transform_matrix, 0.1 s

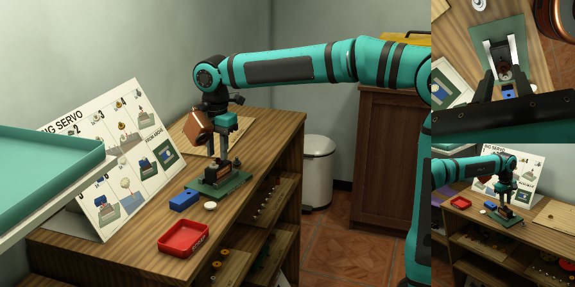R 590 -193 96, 0 0 -100, -90 44 0, 34. Camera 333 997 688, 19 -89 -42, -98 -19 -4
matrix: -0.444 -0.896 -0.001 0.590 -0.896 0.444 0.002 -0.193 -0.001 0.001 -1.000 0.096; gripper: 0.034

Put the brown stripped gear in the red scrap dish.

matrix: -0.444 -0.896 0.000 0.589 -0.896 0.444 0.002 -0.193 -0.002 0.001 -1.000 0.085
